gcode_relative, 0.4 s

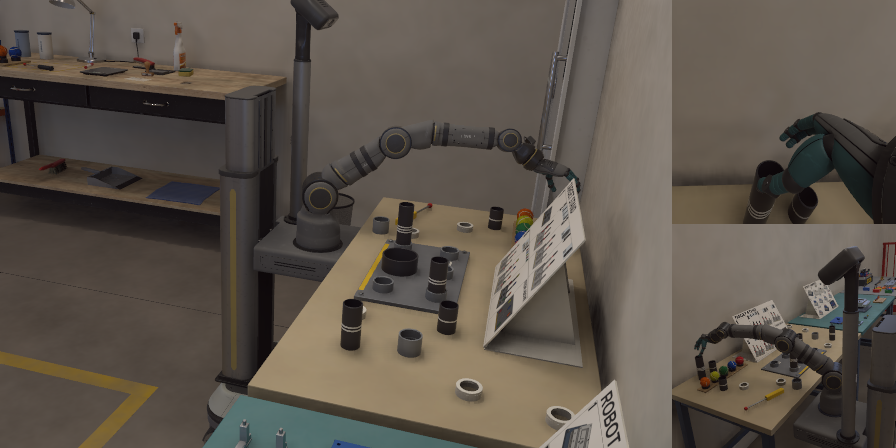R 738 145 158, 42 37 -83, 85 -49 21, 56, tips 13 5 105, 18 73 105, 3 73 105. Base. Camera 584 -1758 701, -24 90 -36, 96 28 5

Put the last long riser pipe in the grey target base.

G91 G1 X-0.5 Y1.5 Z-30.8 A0.0 B0.0 C0.0 S56.0
